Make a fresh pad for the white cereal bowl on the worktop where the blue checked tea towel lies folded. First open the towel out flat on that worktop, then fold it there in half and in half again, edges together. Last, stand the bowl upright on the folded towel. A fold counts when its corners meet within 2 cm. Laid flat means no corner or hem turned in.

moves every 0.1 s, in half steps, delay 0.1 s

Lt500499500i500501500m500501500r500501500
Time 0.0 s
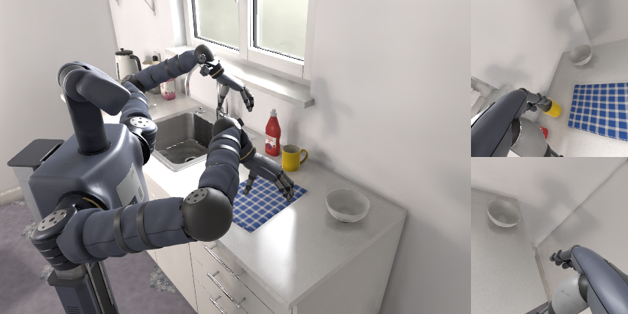C531 R519651454500600500599500489096t515488623i521606624m504606625r487607622l472604602e485603376 L497636566500600500401500512096t515512623i521394624m504394625r487393622l472396602e401619583

L503502492500500498500t500491501i500509501m500509500r500509500l500507504
L509504478499498496500t500489501i500513501m500512500r500512500l500509505
L517506463501498494500t500485501i500514501m500512500r500512500l501509504
L525508450501498492500t500487500i500512500m500512500r500512500l501510504
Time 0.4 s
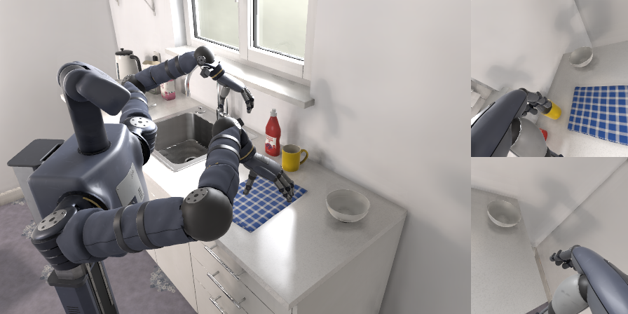C531 R519651454500600500599500489096t515488623i521606624m504606625r487607622l472604602e485603376 L498637563502600500401502511083t515503624i521405625m504403625r487403622l472403606e401619583

L532510441500496488500t500495500i500501500m500503500r500507500
L539512434500494486500t500490500i500505500m500504500r500508500l500507502
L543516433498494486500t500496500m500504500r500503500
L547520435498496486500t500497500i500504500r500503500
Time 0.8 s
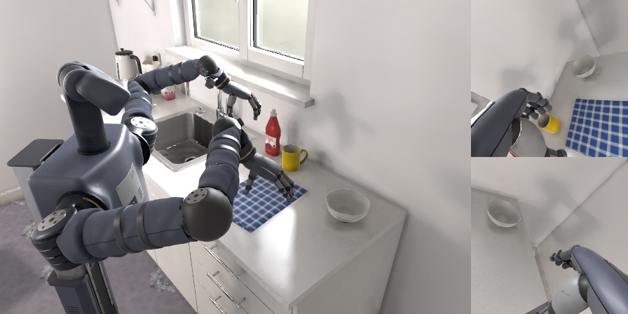C531 R519651454500600500599500489096t515488623i521606624m504606625r487607622l472604602e485603376 L506639550511599501401511507065t515491624i521413626m504411625r488413622l473412609e407619584

L547522435500496484500t500499500i500500499m500501500
L547526433500496484500t500488499i500506500m500503500
L547530435500494484500t499500500i500501500m500501500r500501500
L548534438500494484500t500503500m500502500
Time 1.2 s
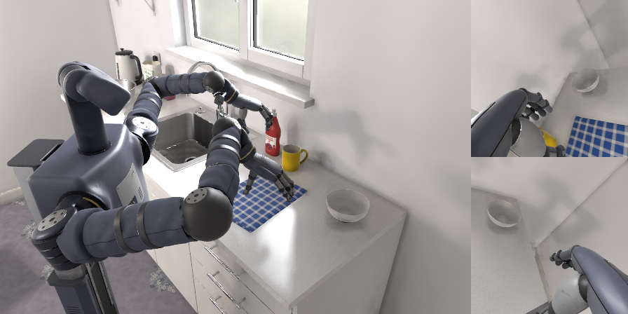C531 R519651454500600500599500489096t515488623i521606624m504606625r487607622l472604602e485603376 L518645536522597501403522504053t515484624i521418625m504415625r488415622l472413609e420622586

L548536440500496484500
L550536444500494484500
L553538446500494484500
L555540448501494482500
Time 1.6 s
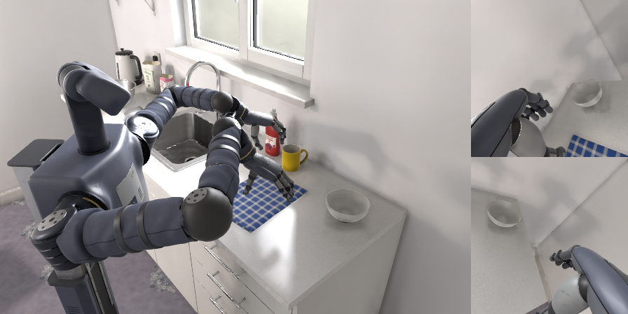C531 R519651454500600500599500489096t515488623i521606624m504606625r487607622l472604602e485603376 L529652523534594502406534499059t515490624i521416625m504416625r488416622l472413609e438631585

L554544452501494482500
L552546452499494482500e564548468
L554548454499494482500
L557548459501494482500
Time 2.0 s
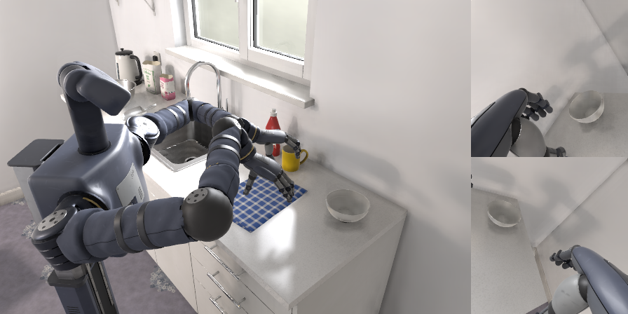C531 R519651454500600500599500489096t515488623i521606624m504606625r487607622l472604602e485603376 L542662512546589503411546495059t515490624i521416625m504416625r488416622l472413609e454642579

L559552463501494482500
L562554467500496484500
L562556471500498484500
L559558475502498486500
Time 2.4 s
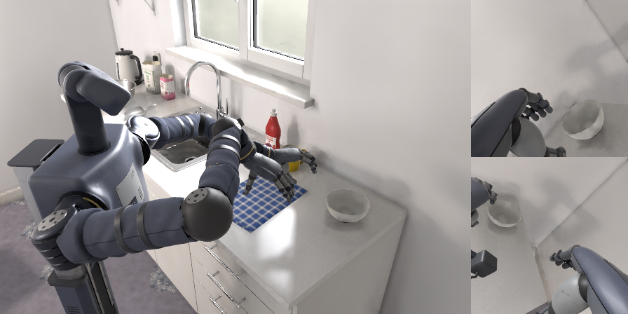C531 R519651454500600500599500489096t515488623i521606624m504606625r487607622l472604602e485603376 L556674504556582506418557492059t515490624i521416625m504416625r488416622l472413609e465654570

L550554481502500488500e521536467
L538544484501500490500e515524476
L527530492
L516518498499500496500
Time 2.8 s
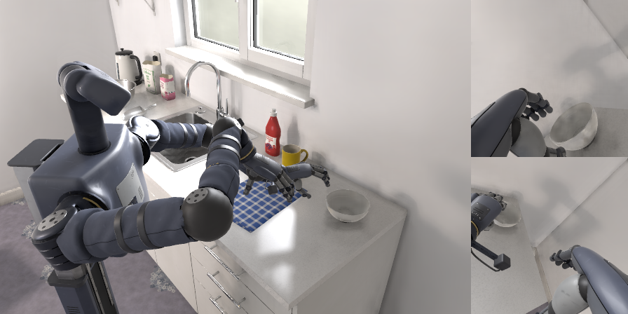C531 R519651454500600500599500489096t515488623i521606624m504606625r487607622l472604602e485603376 L566685500563578507423563493059t515490624i521416625m504416625r488416622l472413609e470663563

L508510501
hold
hold
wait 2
L502504502
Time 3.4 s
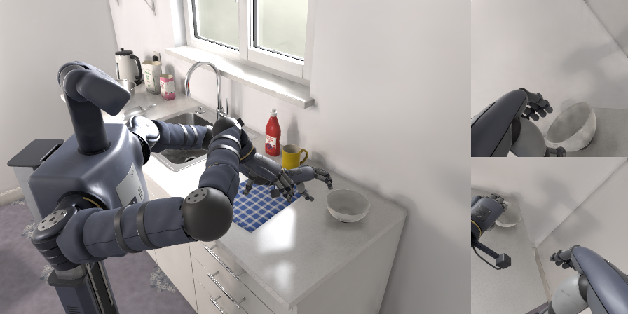C531 R519651454500600500599500489096t515488623i521606624m504606625r487607622l472604602e485603376 L568687500564577507424564493059t515490624i521416625m504416625r488416622l472413609e470665561

L504512501
L508522501
L512528500
L514534502
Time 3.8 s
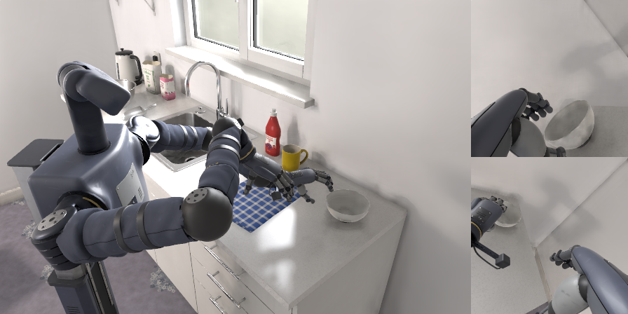C531 R519651454500600500599500489096t515488623i521606624m504606625r487607622l472604602e485603376 L570690501564577507424564492059t515490624i521416625m504416625r488416622l472413609e470666560

L517538504
L517538504
L518536501
L516532500
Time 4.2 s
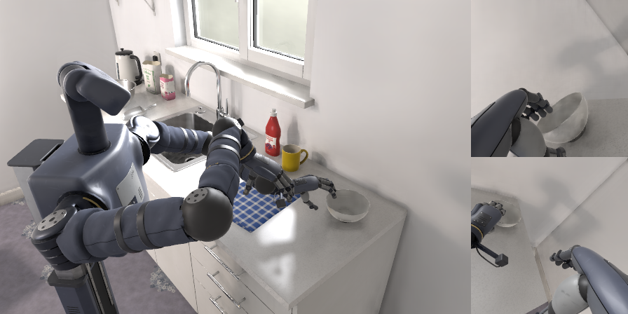C531 R519651454500600500599500489096t515488623i521606624m504606625r487607622l472604602e485603376 L573698502564577507424564493059t515490624i521416625m504416625r488416622l472413609e471669558

L512526498
L506516501
L502510502
hold
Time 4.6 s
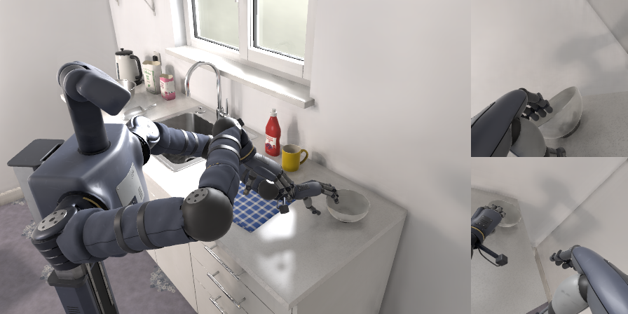C531 R519651454500600500599500489096t515488623i521606624m504606625r487607622l472604602e485603376 L576703502564577507424564493059t515490624i521416625m504416625r488416622l472413609e471672555

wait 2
Lt500495500i500505500m500505500r500505500l500504500
hold
Lt500495500i500505500m500505500r500505500l500504500
Lt500496500i500505500m500505500r500505500l500504500
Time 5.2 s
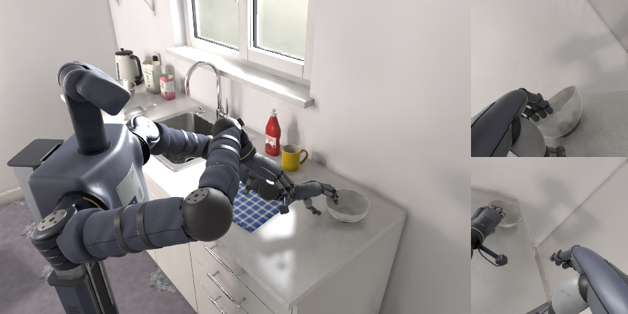C531 R519651454500600500599500489096t515488623i521606624m504606625r487607622l472604602e485603376 L576704502564577507424564493053t515487624i521420625m504419625r488419622l473417610e471672555

Lt500496500i500505500m500505500r500505500l500504500
Lt500496500i500505500m500505500r500505500l500504500
Lt500496500i500505500m500505500r500505500l500503500
Lt500496500i500505500m500505500r500505500l500504500
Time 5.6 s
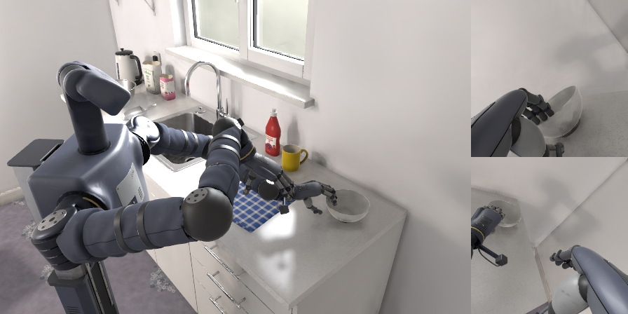C531 R519651454500600500599500489096t515488623i521606624m504606625r487607622l472604602e485603376 L576704502564577507424564493042t515483624i521426626m504425625r488425622l472421609e471672555

Lt500496500i500505500m500505500r500505500
Lt500496500i500505500m500505500r500505500l500504500
Lt500496500i500506500m500505500r500505500l500504500
Lt500496500i500506500m500505500r500505500l500504500
